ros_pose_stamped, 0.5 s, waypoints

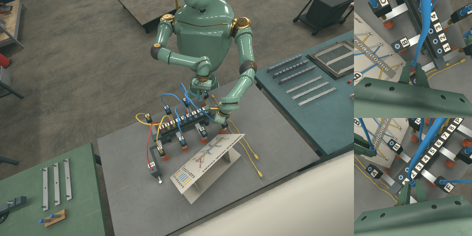R 513 87 201, 50 1 -87, 2 -100 0, 15. L 639 199 194, 0 -30 -95, -100 0 0, 15. Base. Camera 1115 238 1087, -43 -25 -87, -29 95 -13
right_pose: {position: {x: 0.5131, y: 0.0872, z: 0.2007}, orientation: {x: -0.966, y: -0.012, z: -0.257, w: 0.003}}
right_gripper: {position: 0.0146}
left_pose: {position: {x: 0.6394, y: 0.1991, z: 0.1936}, orientation: {x: 0.700, y: -0.699, z: 0.106, w: 0.107}}
left_gripper: {position: 0.0146}
base: {forward: 0.0000, left: 0.0000, turn_left: 0.000}

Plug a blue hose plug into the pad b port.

right_pose: {position: {x: 0.5762, y: 0.0821, z: 0.2092}, orientation: {x: -0.930, y: 0.031, z: -0.365, w: -0.013}}
right_gripper: {position: 0.0000}
left_pose: {position: {x: 0.6752, y: 0.1728, z: 0.2045}, orientation: {x: 0.762, y: -0.563, z: 0.256, w: 0.191}}
left_gripper: {position: 0.0000}
base: {forward: 0.0001, left: -0.0002, turn_left: 0.000}
